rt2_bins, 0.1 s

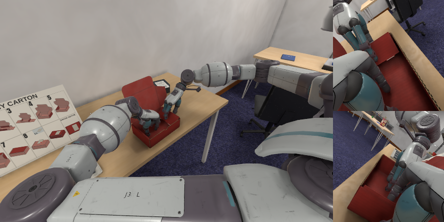R 700 -7 873, -1 25 -97, -10 96 25, 27, tips 22 25 153, 22 91 155, 8 54 90. L 687 135 844, 0 1 -100, -15 99 0, 21, tips 23 -28 154, 22 -85 155, 9 -55 93. Base. Camera 144 453 1480, 62 -48 -62, -62 -78 -1

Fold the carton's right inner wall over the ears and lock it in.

0 128 130 129 118 127 129 199 128 128 128 128 128 128 128 128 129 128 128 128 128 128 128 172 128 128 128 128 128 128 128 128 128 128 128 128
